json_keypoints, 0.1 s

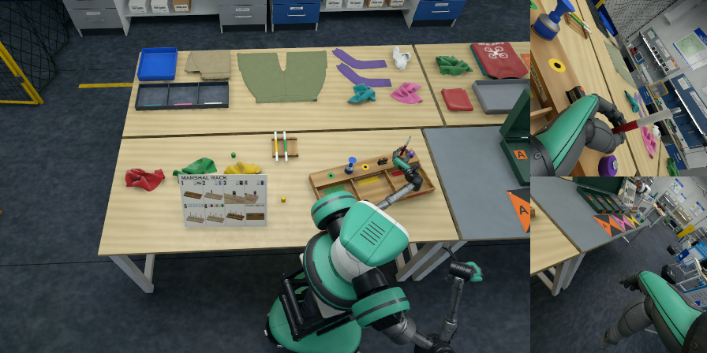R 451 -168 256, 0 0 -100, 100 0 0, 96, tips 15 -12 123, 21 106 124, 4 106 125, -13 107 122, -28 104 102. L 626 526 142, 67 75 -1, 73 -65 23, 7, tips 11 -35 123, 24 -55 125, 6 -60 125, -10 -43 56, -22 -42 51. Base. Camera -443 -362 1725, 17 51 -84, 95 -31 0
{"right": {"points": [450.9, -167.7, 376.1, 392.9, -167.7, 256.1, 508.9, -167.7, 256.1], "thumb": [14.9, -12.0, 123.1], "index": [21.1, 105.6, 124.2], "middle": [3.9, 106.2, 125.3], "ring": [-12.5, 106.7, 121.6], "little": [-28.1, 104.4, 102.2]}, "left": {"points": [545.9, 436.5, 143.6, 635.9, 517.1, 144.9, 615.9, 534.9, 138.7], "thumb": [11.3, -35.0, 123.4], "index": [23.9, -55.0, 124.7], "middle": [6.4, -59.8, 125.2], "ring": [-9.8, -42.9, 56.5], "little": [-21.5, -41.9, 51.3]}, "base": [0.0, 0.0, 0.000]}

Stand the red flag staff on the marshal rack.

{"right": {"points": [450.7, -167.8, 376.2, 392.8, -167.8, 256.2, 508.8, -167.9, 256.2]}, "left": {"points": [545.3, 436.0, 138.6, 632.5, 519.0, 139.0, 618.0, 532.0, 134.5], "thumb": [12.5, -41.2, 121.5], "index": [22.9, -51.6, 123.5], "middle": [5.8, -56.5, 123.7], "ring": [-10.1, -42.8, 56.4], "little": [-21.2, -41.9, 51.2]}}
